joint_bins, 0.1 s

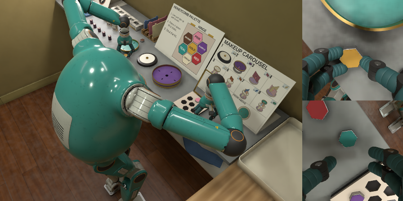R joints 58 74 -43 125 83 -92 -83, 378 -257 856, -5 3 -100, -81 58 6, 43, tips 0 -31 146, 12 29 147, -12 29 147. L joints 58 102 -65 118 -90 62 2, 357 431 817, -2 1 -100, 85 -53 -2, 17, tips 0 18 144, 12 -20 147, -12 -14 144. Torso joints 443. Base. Camera -299 -773 1850, 39 56 -73, 81 -58 -1

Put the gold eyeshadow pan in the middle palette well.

121 137 132 131 129 134 130 86 128 128 128 128 128 128 128 128 128 128 128 128 128 128 128 128 4 128 131 129 128 126 129 128 125 129 128 128 128 128
